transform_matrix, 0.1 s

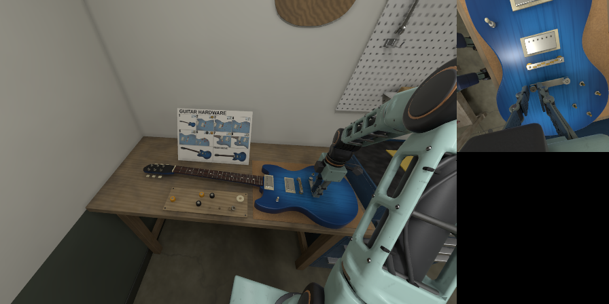R 498 -108 89, 0 0 -100, 99 12 0, 22. Base. Head 15 42. Camera 1 157 687, 72 19 -67, 26 -97 0
matrix: -0.118 0.993 -0.001 0.498 0.993 0.118 -0.003 -0.108 -0.003 -0.002 -1.000 0.089; gripper: 0.022
base: 0.000 0.000 0.000
head: 0.262 0.733

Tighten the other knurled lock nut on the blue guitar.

matrix: -0.547 0.837 -0.003 0.498 0.837 0.547 0.001 -0.108 0.002 -0.002 -1.000 0.089
